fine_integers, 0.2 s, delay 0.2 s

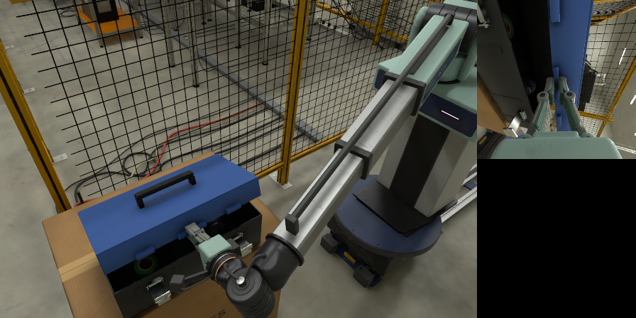R 893 26 747, 1 -96 -28, 0 -28 96, 8. Camera 1086 499 1394, -42 -63 -65, -83 55 0
89342,2619,74682,18515,70,55,781

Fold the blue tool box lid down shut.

89473,3162,70593,16753,107,9,0
